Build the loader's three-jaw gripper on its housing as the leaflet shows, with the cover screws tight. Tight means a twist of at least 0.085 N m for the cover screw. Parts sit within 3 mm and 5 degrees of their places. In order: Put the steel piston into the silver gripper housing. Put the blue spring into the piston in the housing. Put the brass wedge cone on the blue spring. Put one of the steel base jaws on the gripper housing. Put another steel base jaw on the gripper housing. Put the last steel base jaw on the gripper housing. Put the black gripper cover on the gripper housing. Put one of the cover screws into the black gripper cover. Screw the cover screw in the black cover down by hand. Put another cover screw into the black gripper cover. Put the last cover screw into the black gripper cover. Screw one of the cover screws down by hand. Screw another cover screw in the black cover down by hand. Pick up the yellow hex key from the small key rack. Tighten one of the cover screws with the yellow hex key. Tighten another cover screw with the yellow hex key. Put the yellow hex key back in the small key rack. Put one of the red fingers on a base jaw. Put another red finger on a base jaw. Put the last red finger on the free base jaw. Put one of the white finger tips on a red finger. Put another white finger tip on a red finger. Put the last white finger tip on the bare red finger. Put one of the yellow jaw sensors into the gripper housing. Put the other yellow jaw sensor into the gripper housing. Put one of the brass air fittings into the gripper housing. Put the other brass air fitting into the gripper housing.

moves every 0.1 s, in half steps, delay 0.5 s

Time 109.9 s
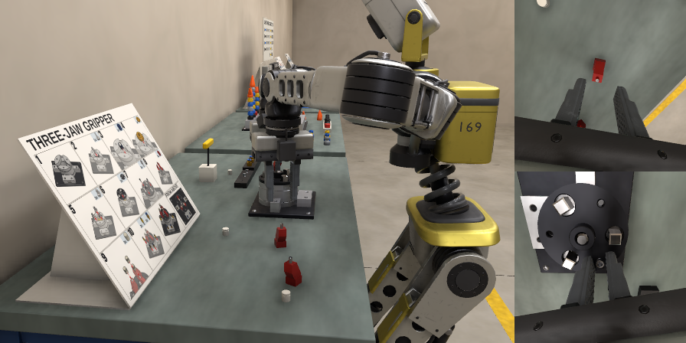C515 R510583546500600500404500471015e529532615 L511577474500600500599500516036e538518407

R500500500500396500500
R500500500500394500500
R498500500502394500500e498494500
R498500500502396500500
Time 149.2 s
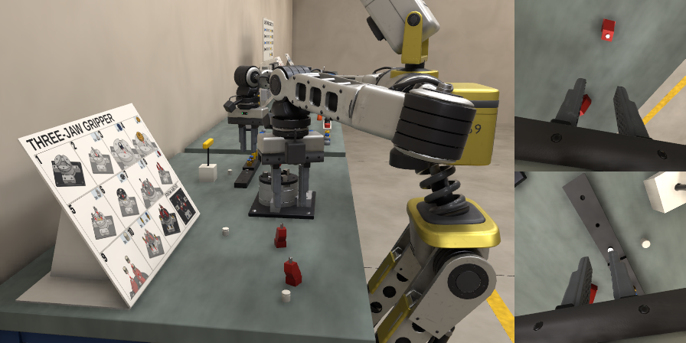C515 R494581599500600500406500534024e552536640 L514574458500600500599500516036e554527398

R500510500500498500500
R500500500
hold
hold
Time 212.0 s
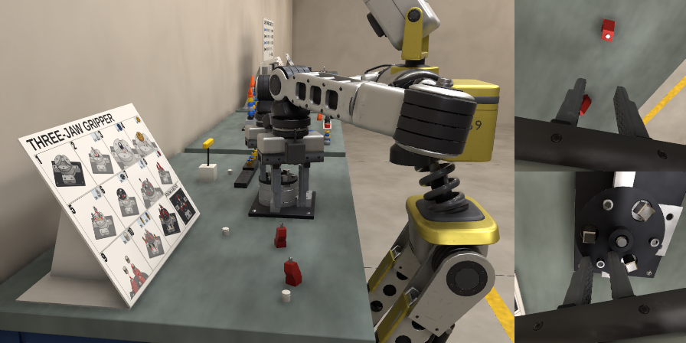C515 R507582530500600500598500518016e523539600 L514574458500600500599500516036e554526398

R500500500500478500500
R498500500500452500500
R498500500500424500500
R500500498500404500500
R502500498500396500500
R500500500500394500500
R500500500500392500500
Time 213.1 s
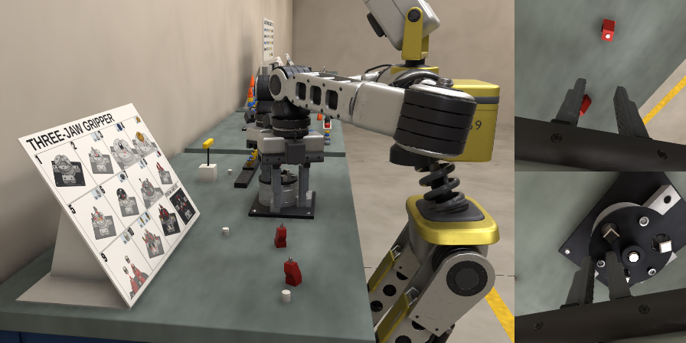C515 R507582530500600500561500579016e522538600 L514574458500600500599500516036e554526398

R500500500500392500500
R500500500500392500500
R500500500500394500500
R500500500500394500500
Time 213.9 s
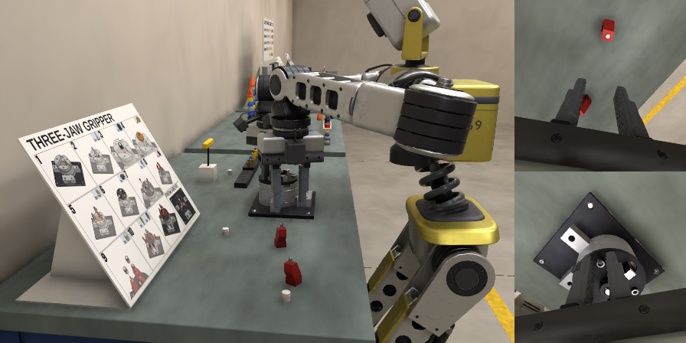C515 R508583530500600500419500558016e522536600 L514574458500600500599500516036e554526398

R500500500500394500500
R500500500500394500500
R500500500500392500500
R500500500500392500500
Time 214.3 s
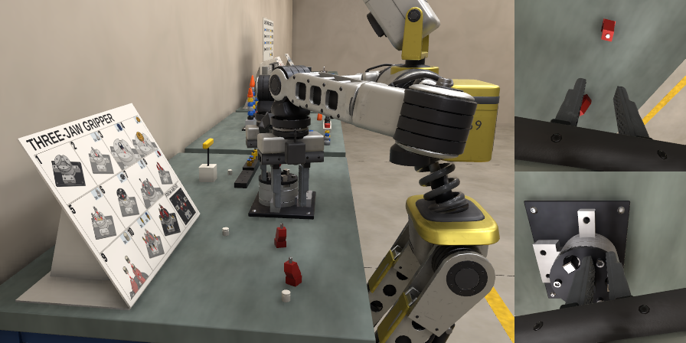C515 R507583530500600500402500482016e522536600 L514574458500600500599500516036e554526398

R500500500500394500500
R500500500500394500500
R500500500500392500500
R500500500500392500500
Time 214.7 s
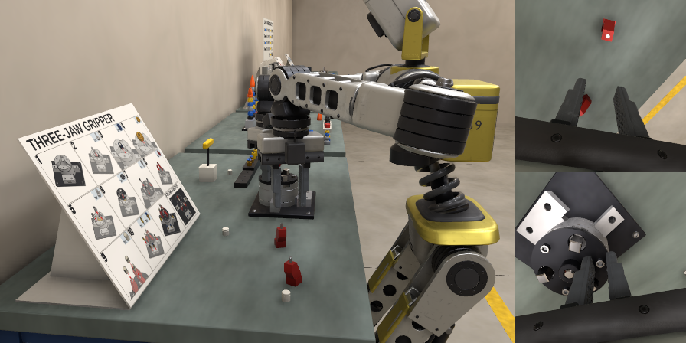C515 R507583530500600500444500417016e522535600 L514574458500600500599500516036e554526398

R500500502500396500500
R500500502502416500500
R500500500502440500500
R500500500500466500500
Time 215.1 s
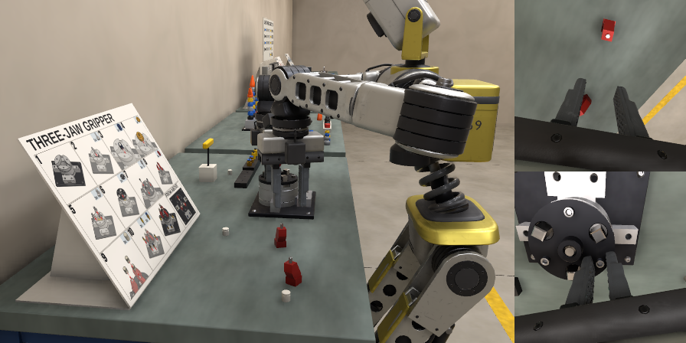C515 R507583530500600500521500402016e522534600 L514574458500600500599500516036e554526398

hold
hold
hold
R500498498
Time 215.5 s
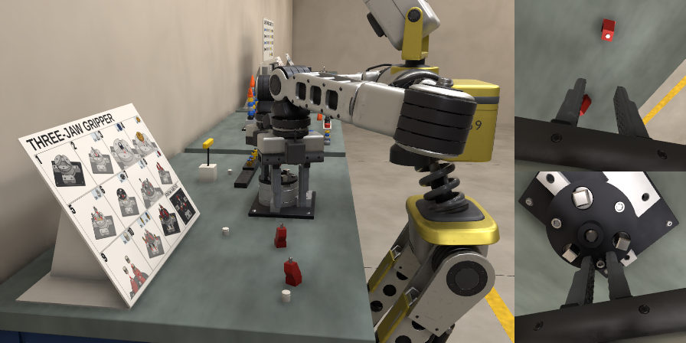C515 R507583530500600500584500446016e522534600 L514574458500600500599500516036e554526398

hold
hold
R498500500
hold
hold
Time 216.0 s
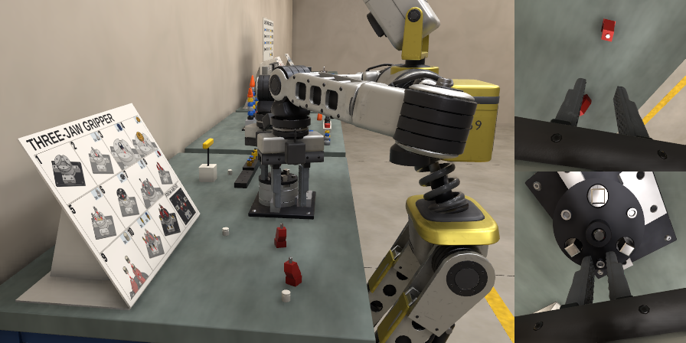C515 R507583530500600500589500455016e522534601 L514574458500600500599500516036e554526398

R500500500500500500484
hold
R500500500
hold
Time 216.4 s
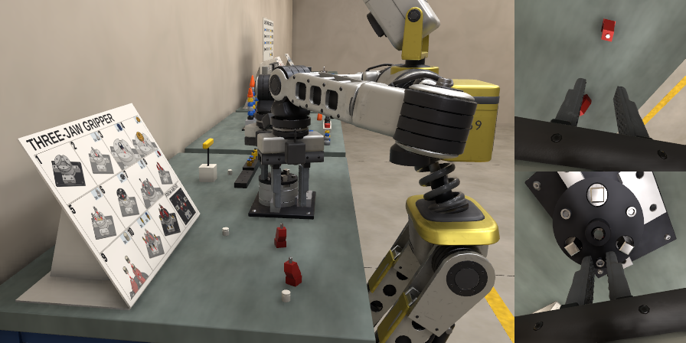C515 R507582530500600500589500454016e522534600 L514574458500600500599500516036e554526398

hold
hold
R500502500
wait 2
R500502500500522500500
R500502500500548500500
R500502500500576500500
R500502500500596500500
R500502500500606500500
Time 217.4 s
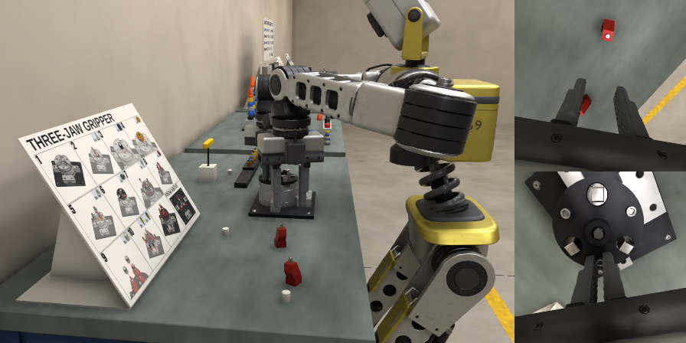C515 R507582530500600500589500454009e522534600 L514574458500600500599500516036e554526398

R500502498500608500500
R500502498500608500500
R500502498500606500500
R500502498500606500500
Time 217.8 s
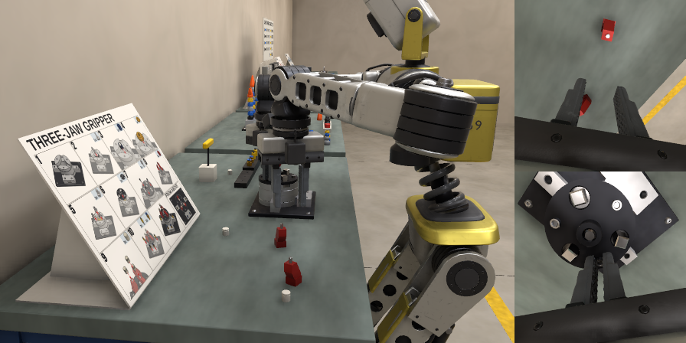C515 R507582530500600500562500422009e522534600 L514574458500600500599500516036e554526398

R500502498500608500500
R500502498498608500500
R500502498498608500500
R500502498500608500500
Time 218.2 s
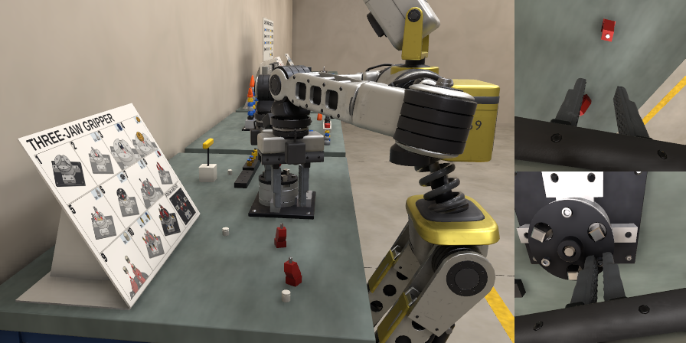C515 R507582530500600500487500401009e522534600 L514574458500600500599500516036e554526398

R500502498500608500500
R501502496500608502500
R501502496500608502500
R501502496498606500500e500512498
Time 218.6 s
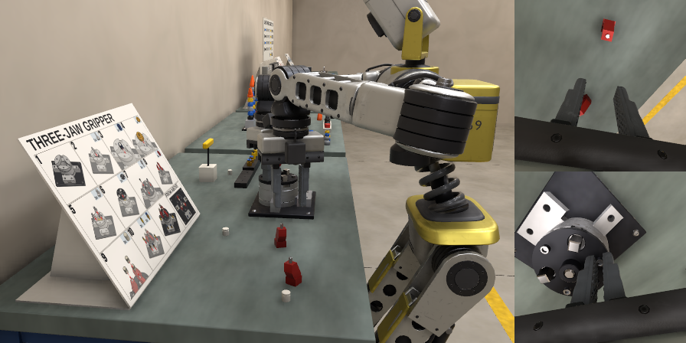C515 R507582530500600500420500440009e522535600 L514574458500600500599500516036e554526398

R501502496498606500500
R501502496500608500500
R501502496500608500500
R499500496498606500500
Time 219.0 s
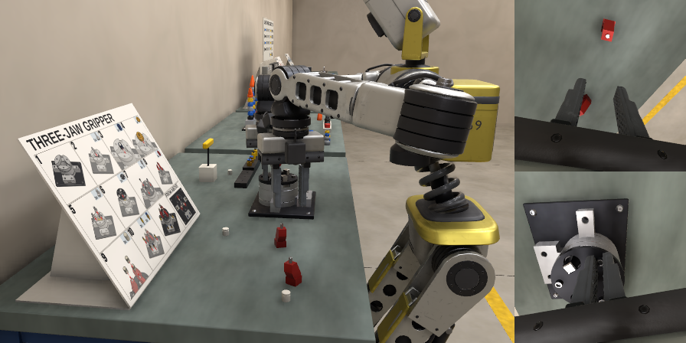C515 R507582530500600500401500517009e522535600 L514574458500600500599500516036e554526398

R498500498498606502500
R498500498500608502500
R498500498500608500500
R498500498500608500500
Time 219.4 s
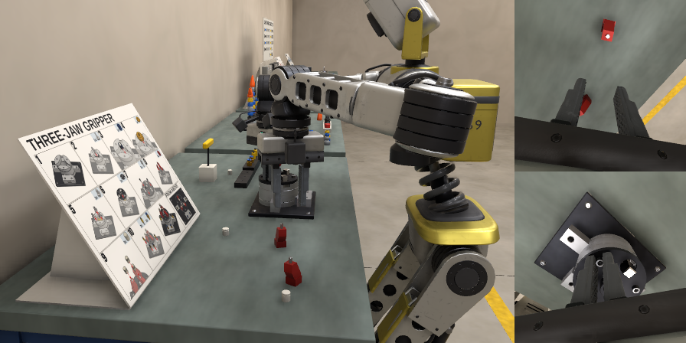C515 R508582530500600501443500583009e522537600 L514574458500600500599500516036e554526398

R498500498500608500500
R500500498500606500500
R500500500500602502500
R500500500500586502500
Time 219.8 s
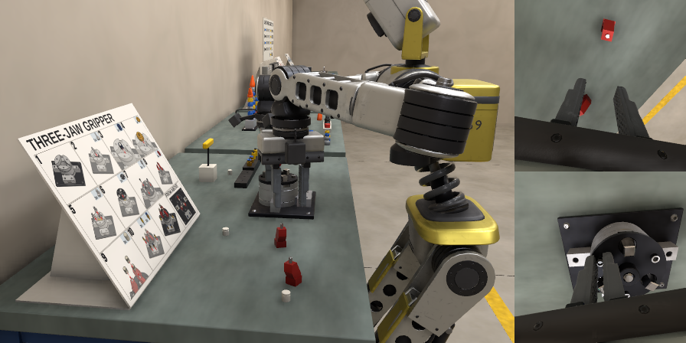C515 R508582530500600500510500600009e522538600 L514574458500600500599500516036e554526398

R500500500500562500500
R500502500498532500500
R500502500498512500500
R500502500500502500500
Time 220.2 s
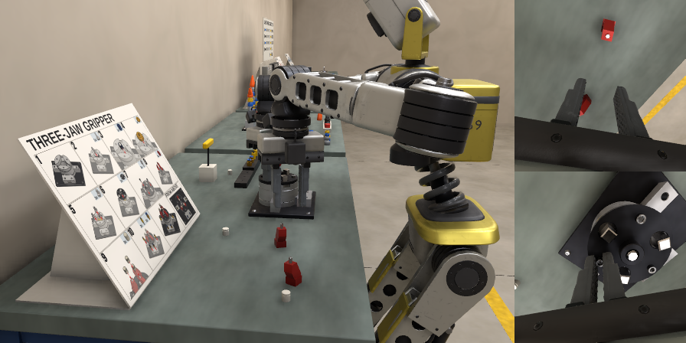C515 R507583530500600500584500554008e522539599 L514574458500600500599500516036e554526398

hold
hold
R500500500
R500500500500500500514
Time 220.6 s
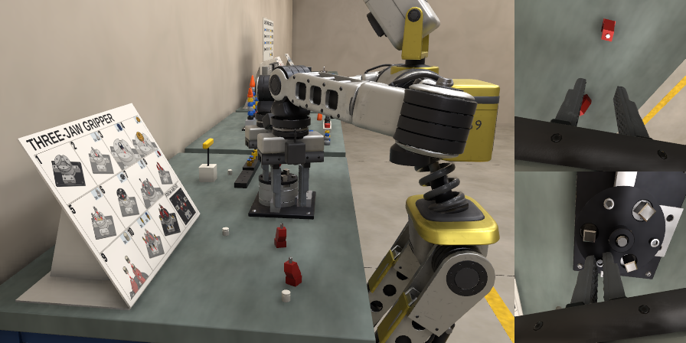C515 R507583530500600500598500519008e523539600 L514574458500600500599500516036e554526398

R500500500500500500507
hold
hold
hold
hold
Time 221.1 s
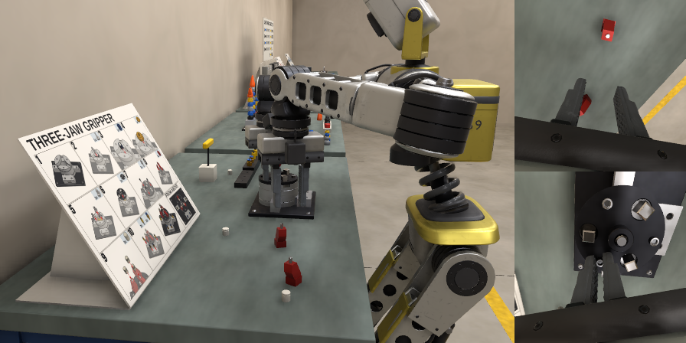C515 R507583530500600500598500518011e523539600 L514574458500600500599500516036e554526398

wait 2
R500500500500478500500
R500500498500452500500
R500500500500424500500
R500500500500404500500
R500500500500394500500
R500500500500392500500
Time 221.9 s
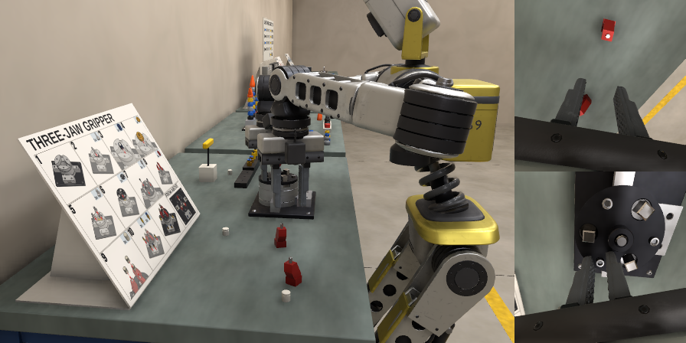C515 R507583530500600500597500525015e522539600 L514574458500600500599500516036e554526398

R500500500500394500500
R500500500500394500500
R500500500500392500500
R500500500500392500500
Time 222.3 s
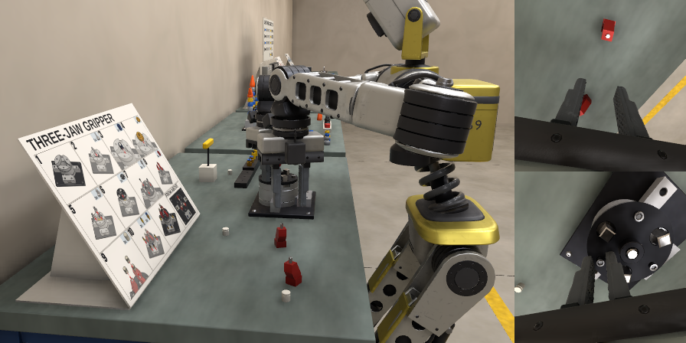C515 R508583530500600500569500572015e522539600 L514574458500600500599500516036e554526398

R500500500500392500500
R500500500500394500500
R500500500500394500500
R500500500500392500500
